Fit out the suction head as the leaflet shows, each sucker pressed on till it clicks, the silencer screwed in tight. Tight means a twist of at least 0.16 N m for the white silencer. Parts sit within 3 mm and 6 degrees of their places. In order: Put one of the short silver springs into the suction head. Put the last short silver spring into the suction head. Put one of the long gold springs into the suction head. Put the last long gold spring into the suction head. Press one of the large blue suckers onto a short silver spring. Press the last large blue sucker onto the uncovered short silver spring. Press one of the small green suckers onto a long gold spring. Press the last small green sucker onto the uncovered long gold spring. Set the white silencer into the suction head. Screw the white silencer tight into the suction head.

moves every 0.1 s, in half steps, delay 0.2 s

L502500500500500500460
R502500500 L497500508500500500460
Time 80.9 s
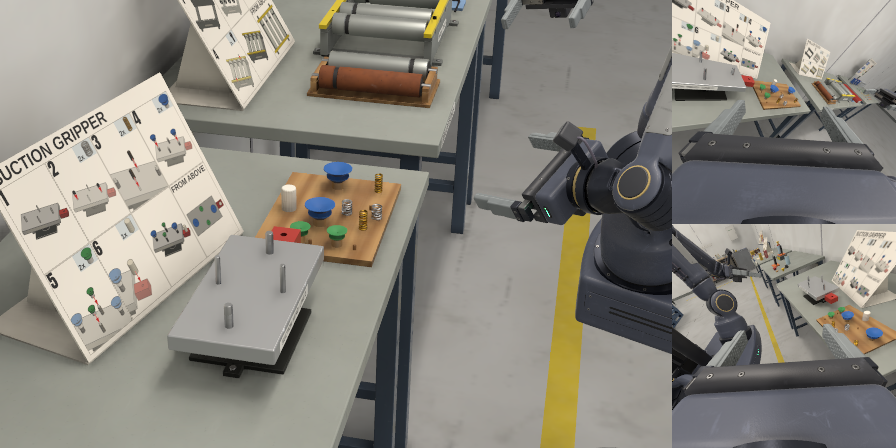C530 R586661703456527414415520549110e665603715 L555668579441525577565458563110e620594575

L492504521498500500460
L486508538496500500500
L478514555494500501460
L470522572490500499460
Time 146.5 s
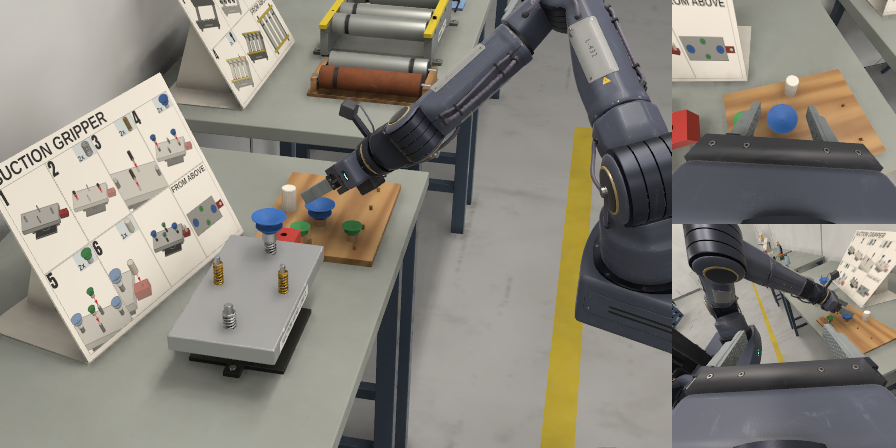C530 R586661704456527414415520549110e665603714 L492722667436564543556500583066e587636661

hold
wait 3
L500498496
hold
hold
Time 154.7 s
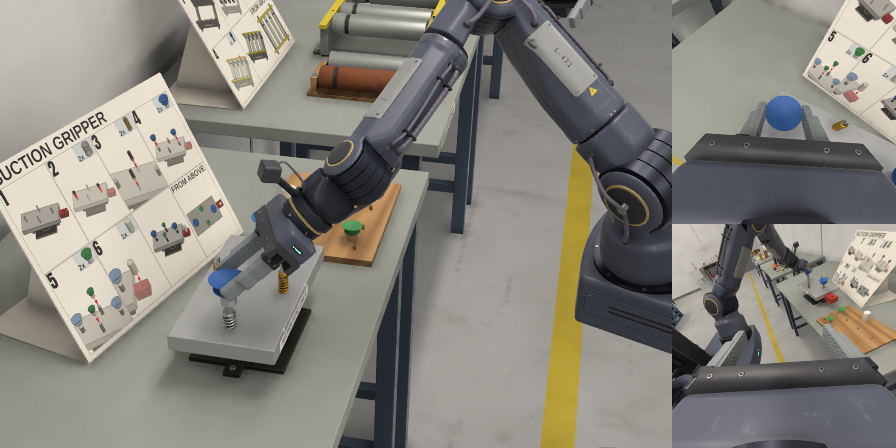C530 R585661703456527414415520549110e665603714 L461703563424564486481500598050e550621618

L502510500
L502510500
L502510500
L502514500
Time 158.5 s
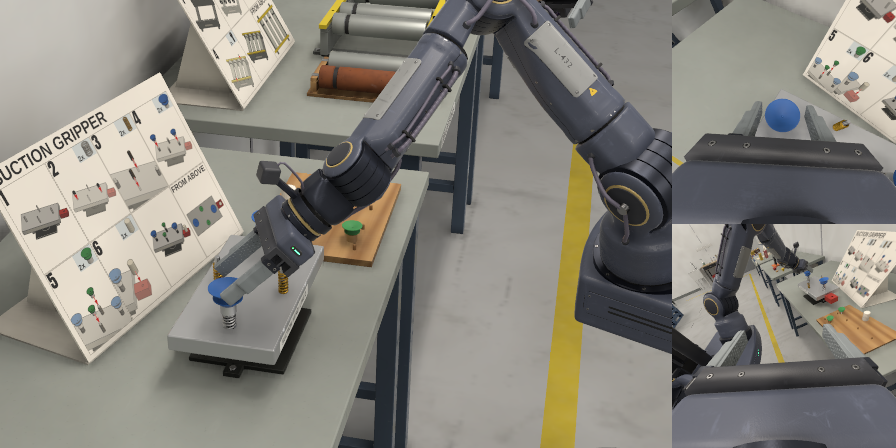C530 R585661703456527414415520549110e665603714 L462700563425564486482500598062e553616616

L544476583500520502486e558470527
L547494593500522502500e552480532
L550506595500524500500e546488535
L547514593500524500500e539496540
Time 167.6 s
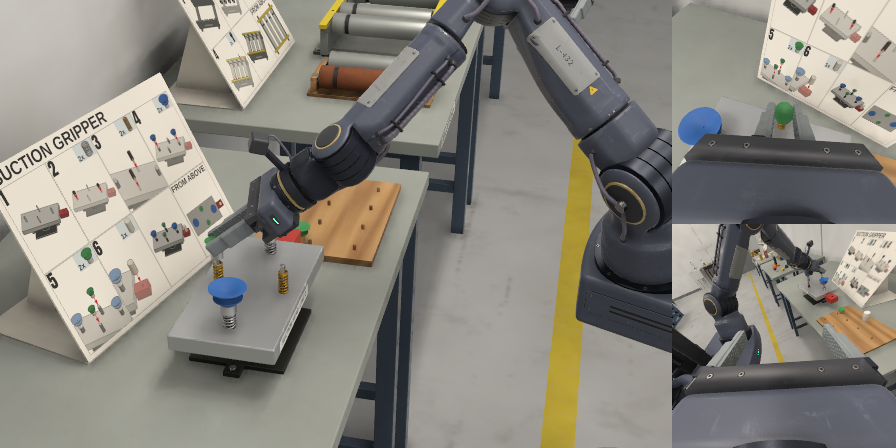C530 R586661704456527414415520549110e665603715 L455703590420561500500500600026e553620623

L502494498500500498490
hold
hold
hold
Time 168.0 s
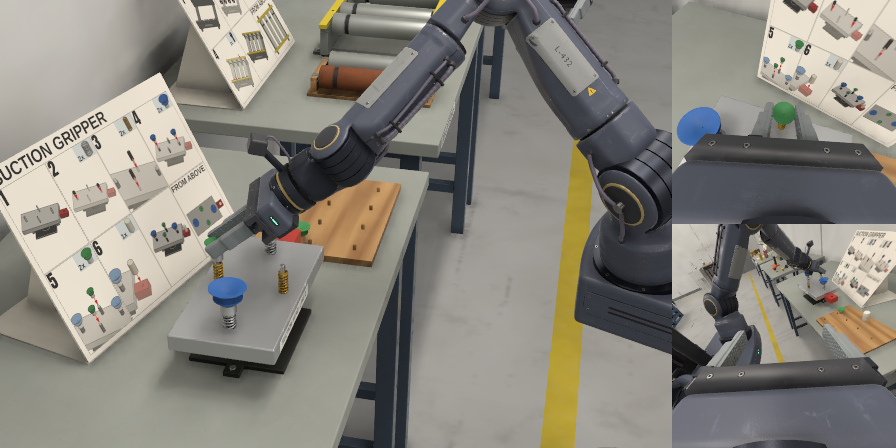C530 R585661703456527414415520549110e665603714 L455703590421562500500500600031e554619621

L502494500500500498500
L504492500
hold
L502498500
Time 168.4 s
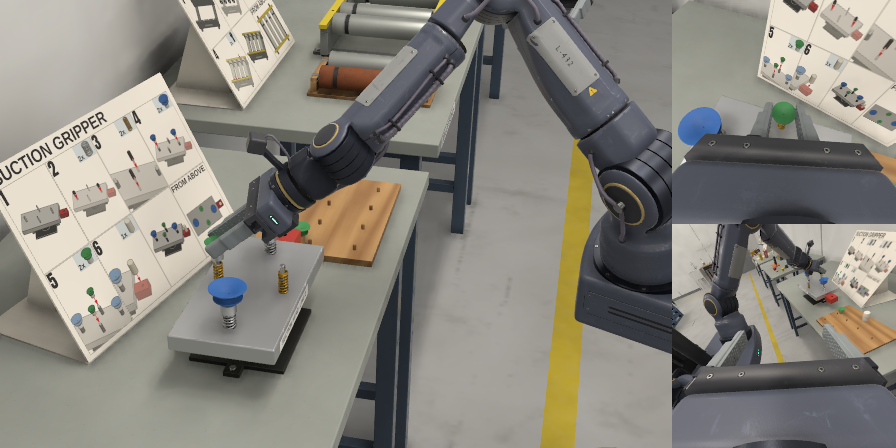C530 R585661704456527414415520549110e665603714 L455703590422562500500500600032e555617620

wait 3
L502500500
L502502500
L502504500
L502504498
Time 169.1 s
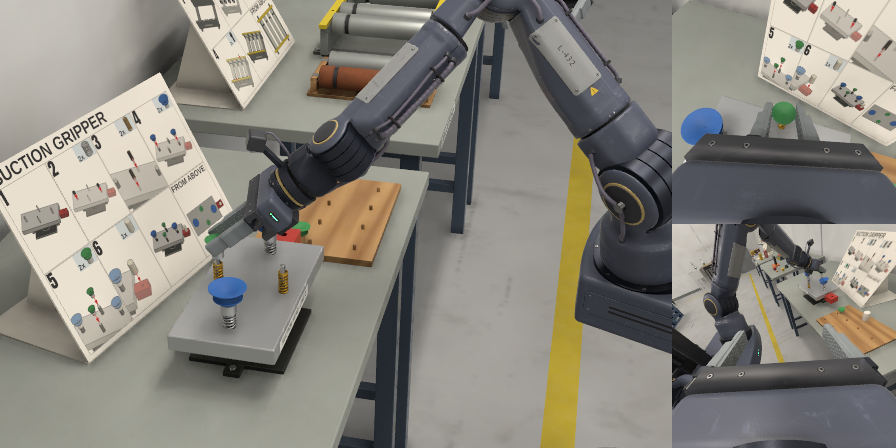C530 R585661703456527414415520549110e665603714 L455703590422563500500500600032e555617620

L502504498
hold
L502502500
hold
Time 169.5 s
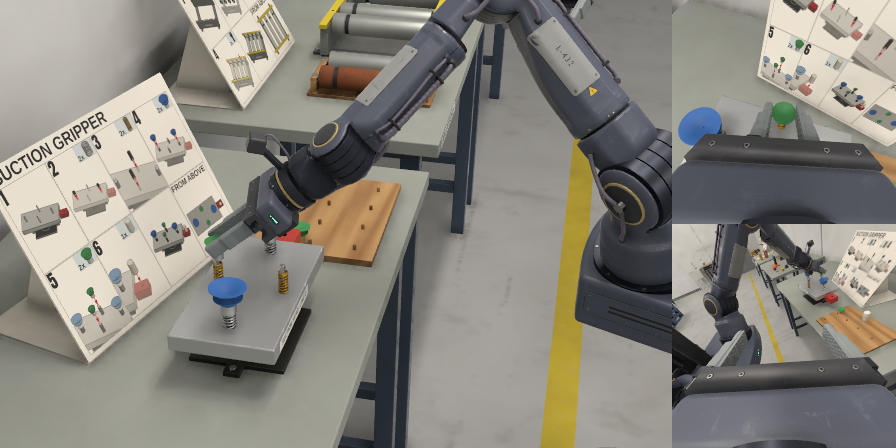C530 R585661704456527414415520549110e665603714 L455704590422562500500500600032e554618621

L502502500
L502502498
L502504498
hold
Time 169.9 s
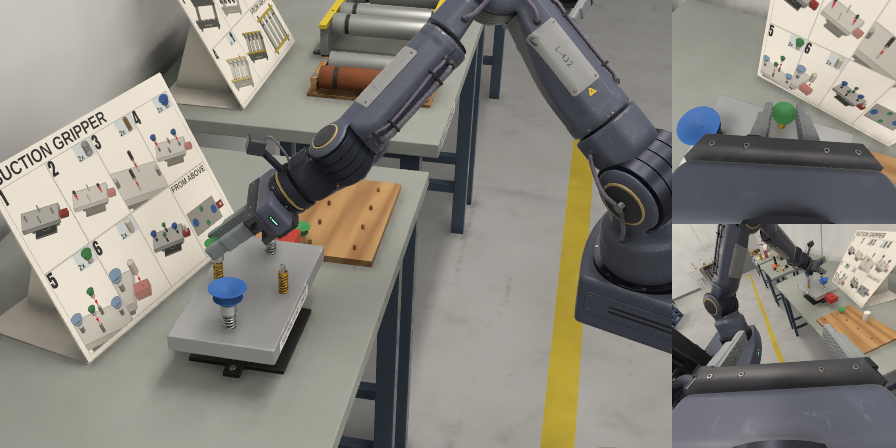C530 R585661703456527414415520549110e665603714 L455704590422563500500500600032e554619621

L504502500
L504504500
hold
L502506500
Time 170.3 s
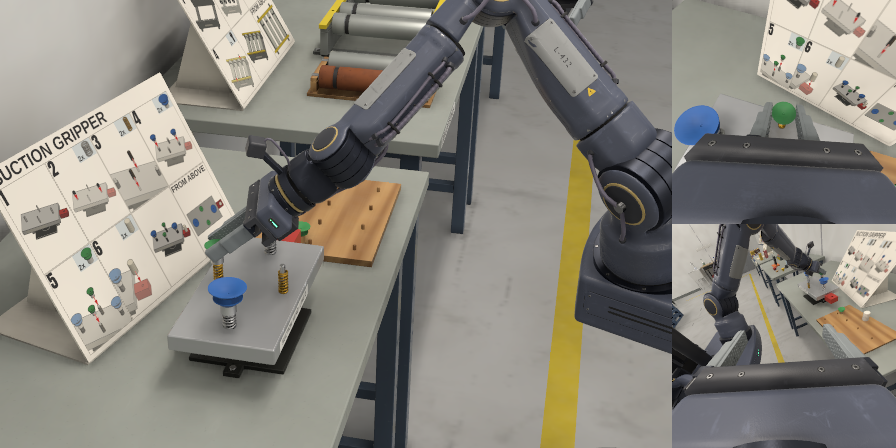C530 R585661703456527414415520549110e665603714 L455705590422562500500500600032e553619622

hold
L502504500
hold
L504504500
hold
L504504498
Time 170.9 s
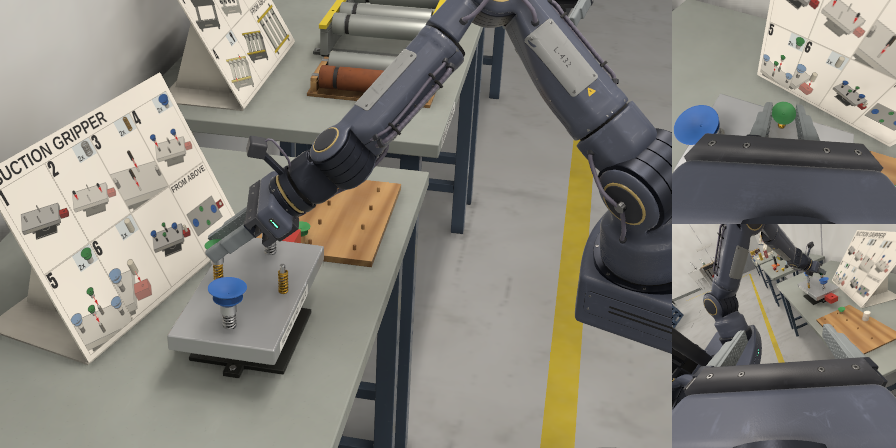C530 R586661704456527414415520549110e665603714 L455705590422562500500500600032e553620622

L502504496
L502504498
L500504498
L500504500
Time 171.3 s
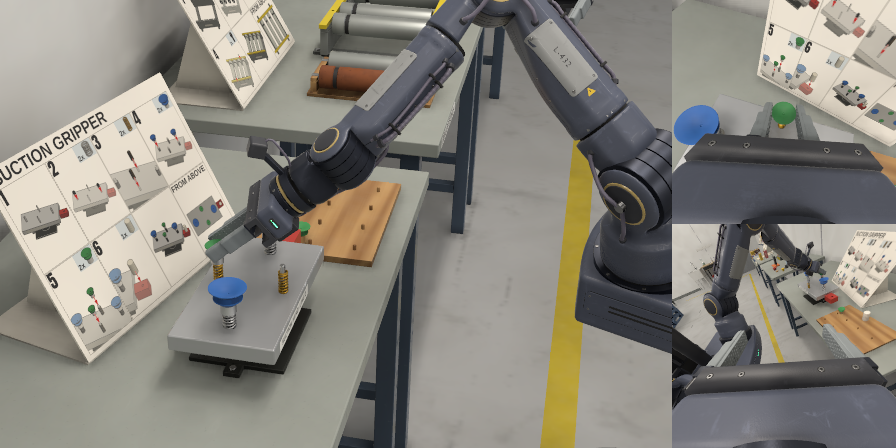C530 R586661704456527414415520549110e665603714 L455705590422562500500500600032e553619622

hold
L500504502
L502504504
hold
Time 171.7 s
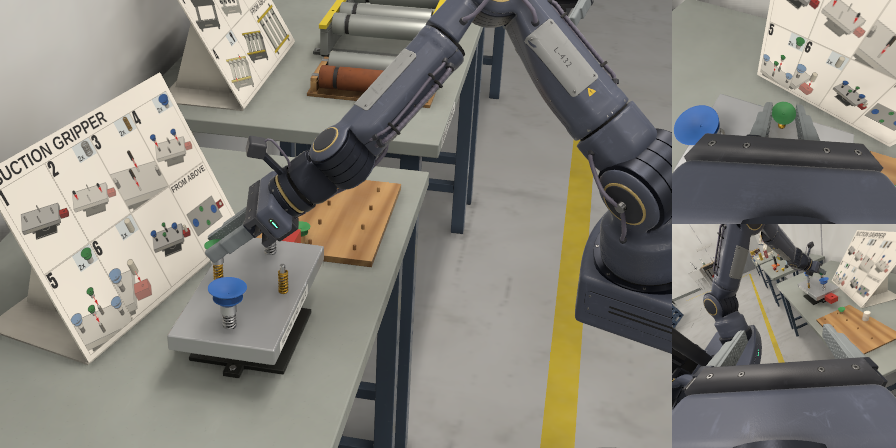C530 R586661704456527414415520549110e665603714 L455705590422562500500500600032e553619622

L504504502
L506504501
L508504501
hold
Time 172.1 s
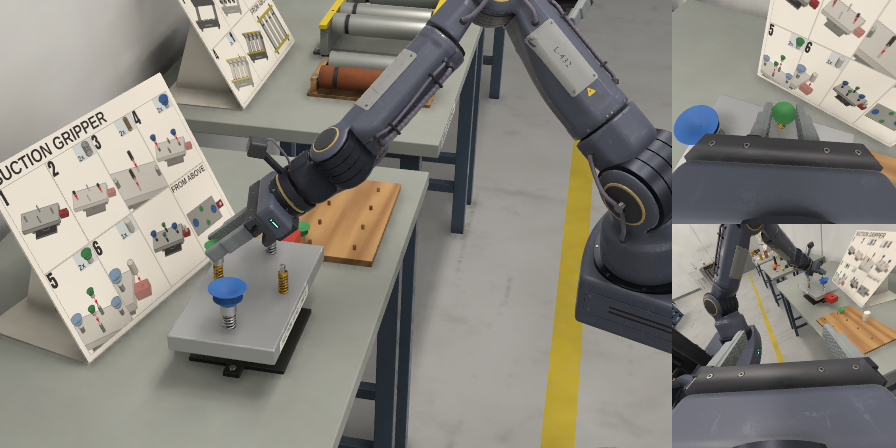C530 R585661703456527414415520549110e665603714 L455705590421562500500500600032e553620622

L508504499
L508506497
hold
L507504495
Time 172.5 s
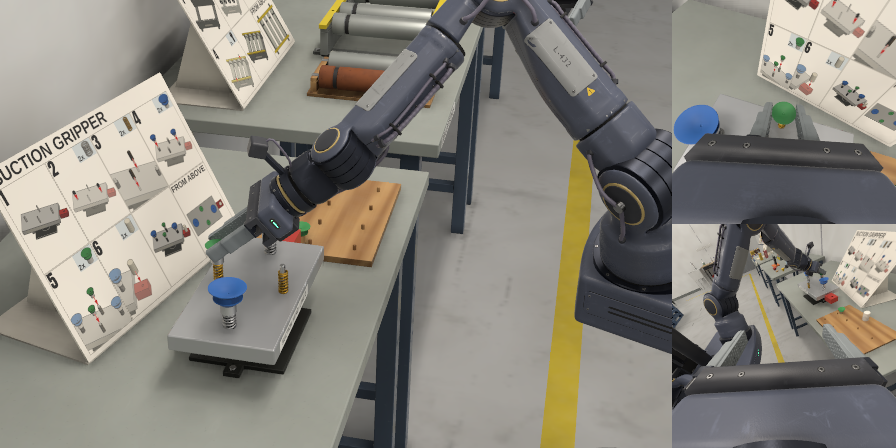C530 R585661703456527414415520549110e665603714 L455705590421562500500500600032e553620622

L507504493
L505506493
L503506492
L501504492
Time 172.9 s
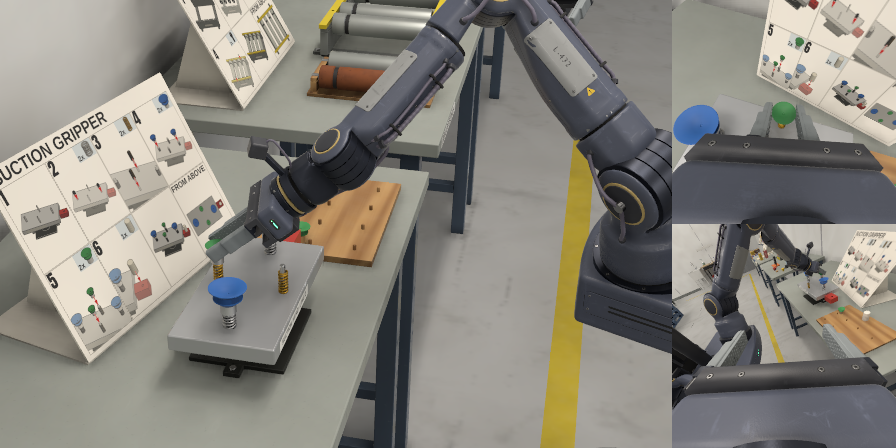C530 R586661704456527414415520549110e665603714 L455705590421562501501500600032e553620622

hold
L499506494
L497504492
L497504494
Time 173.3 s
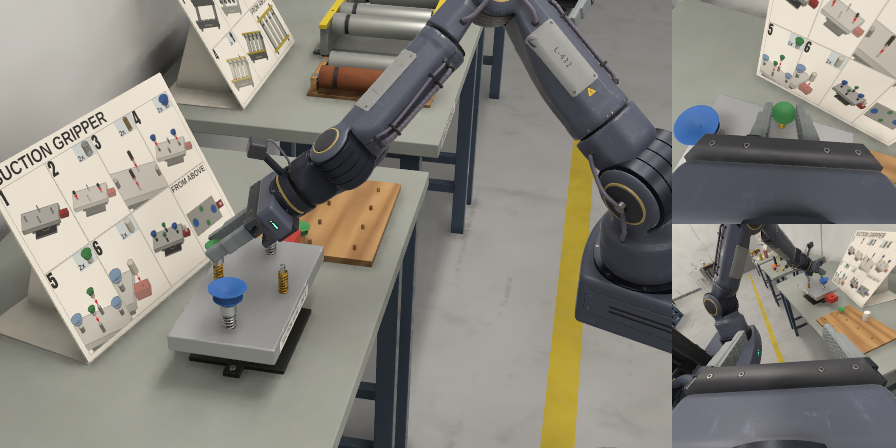C530 R586661704456527414415520549110e665603714 L455705590422562501501500600032e553619621

L496504496
hold
L496504498
L496504500
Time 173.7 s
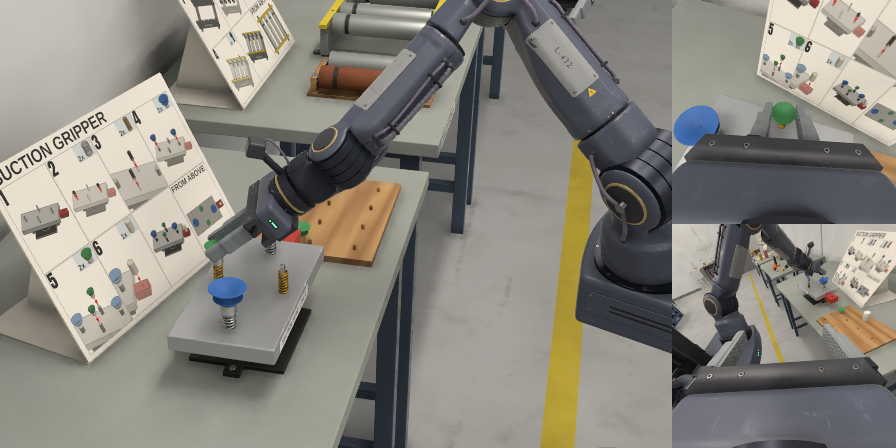C530 R586661704456527414415520549110e665603715 L455705590422563500500500600032e553619621

L496504502
L498502502
L498502504
L499502506
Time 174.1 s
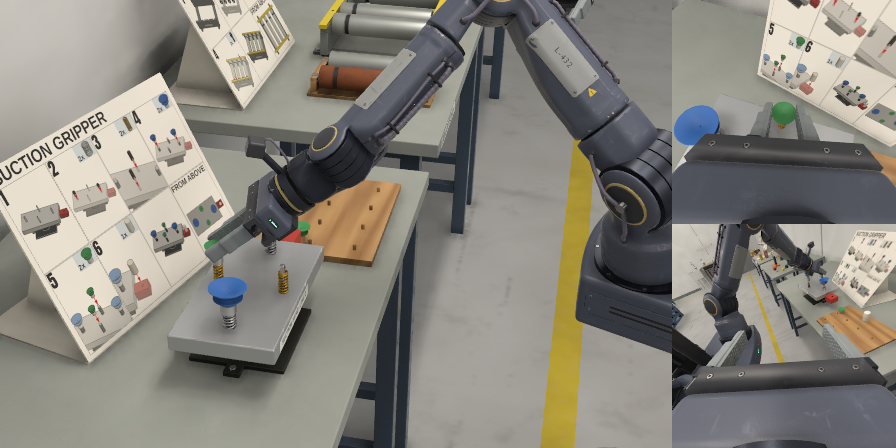C530 R586661703456527414415520549110e665603715 L455705590422563500500500600032e553619621

L503504508
hold
L505502507
L507504507
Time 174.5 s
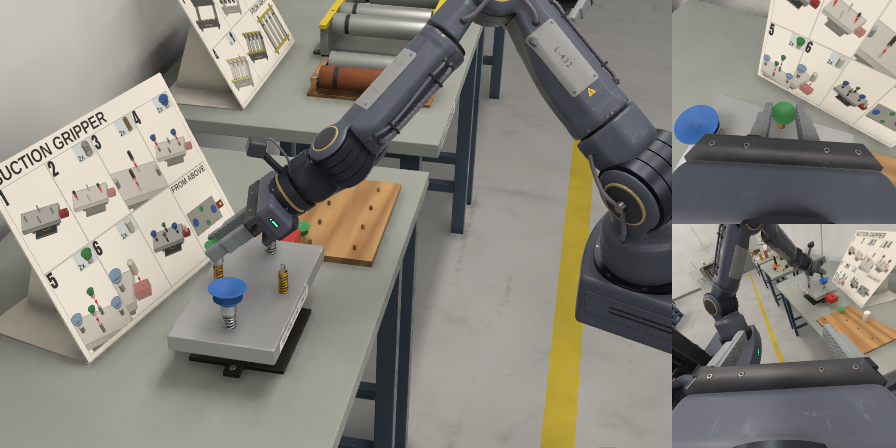C530 R585661703456527414415520549110e665603715 L455705590422562499499501600032e554619622

L509504507
hold
L511504505
L508504503502500498500
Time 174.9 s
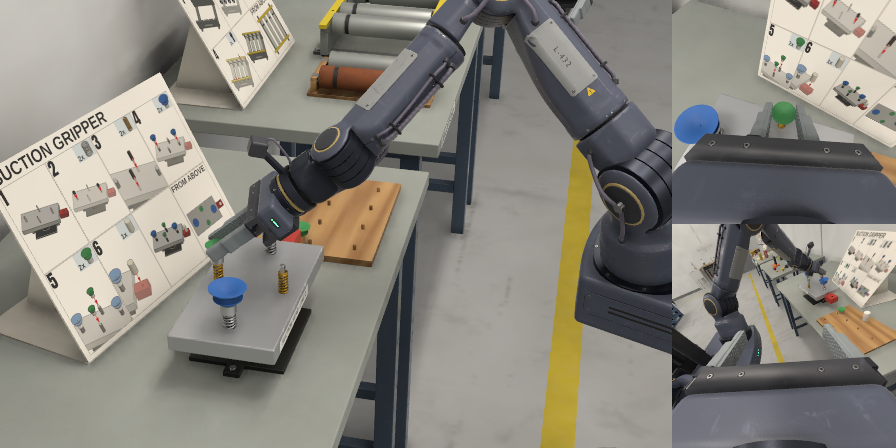C530 R585661703456527414415520549110e665603714 L455705590421562499499501600032e554620623

L506504501
L504504500502498498500
L502504498
L502504498
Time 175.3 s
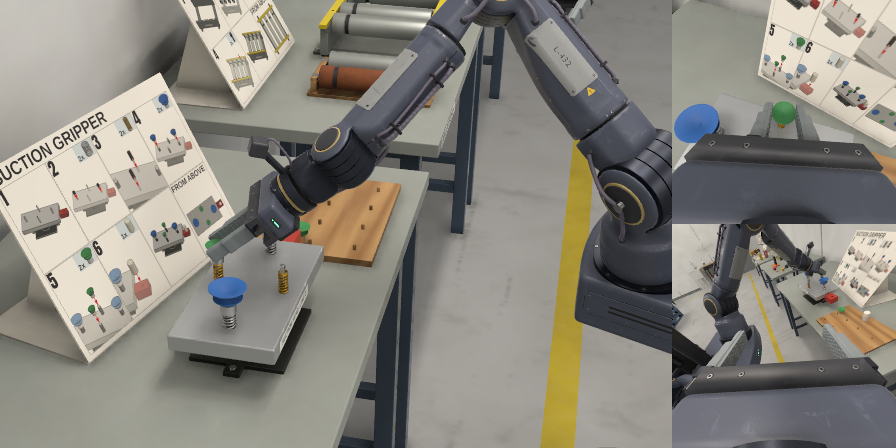C530 R586661703456527414415520549110e665603714 L455705590421562499499500600032e554620622

L500504496
hold
hold
hold
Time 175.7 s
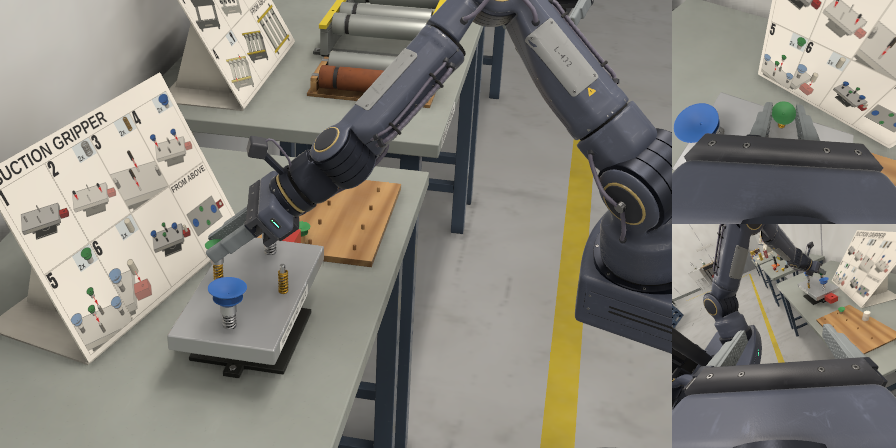C530 R586661704456527414415520549110e665603714 L455705590422562499499500600032e553619622

L502504496
L501504494
L499504492
hold
L499504488
hold
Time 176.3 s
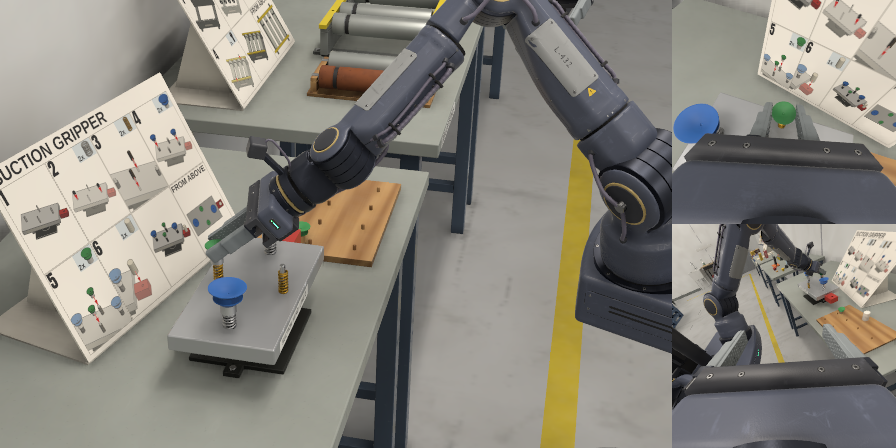C530 R586661704456527414415520549110e665603714 L455705590422562500499499600032e553619621

L496504486
L494504485
L494502483
L496502484
